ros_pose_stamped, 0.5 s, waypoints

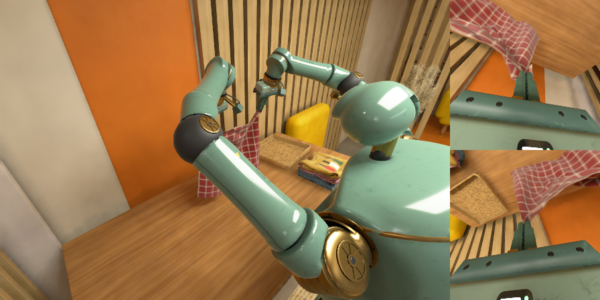R 608 -183 1176, 41 0 -91, 13 99 5, 2. L 602 110 1180, 41 1 -91, -14 99 -5, 2. Base. Camera 38 506 1477, 67 -55 -50, -66 -74 -6
right_pose: {position: {x: 0.6079, y: -0.1828, z: 1.1756}, orientation: {x: 0.067, y: 0.976, z: 0.012, w: 0.207}}
right_gripper: {position: 0.0018}
left_pose: {position: {x: 0.6023, y: 0.1103, z: 1.1801}, orientation: {x: -0.072, y: 0.976, z: -0.010, w: 0.207}}
left_gripper: {position: 0.0020}
base: {forward: 0.0000, left: 0.0000, turn_left: 0.000}

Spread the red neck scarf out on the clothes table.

right_pose: {position: {x: 0.6080, y: -0.1823, z: 1.1787}, orientation: {x: 0.067, y: 0.976, z: 0.010, w: 0.208}}
right_gripper: {position: 0.0000}
left_pose: {position: {x: 0.6025, y: 0.1109, z: 1.1832}, orientation: {x: -0.071, y: 0.976, z: -0.010, w: 0.207}}
left_gripper: {position: 0.0000}
base: {forward: -0.0001, left: -0.0003, turn_left: 0.000}
